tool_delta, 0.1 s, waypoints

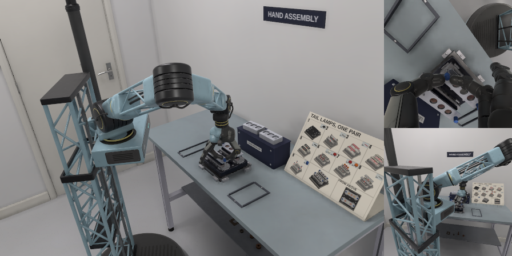R 66 836 1288, 0 100 0, -97 0 25, 8, tips 0 -18 158, 30 103 172, 0 13 160, -30 103 172. Base. Camera 936, -5 46 89, 99 10 0

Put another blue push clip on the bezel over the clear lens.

R500500499500501501509t500496500i500514491m500506500r500513492 B500500500
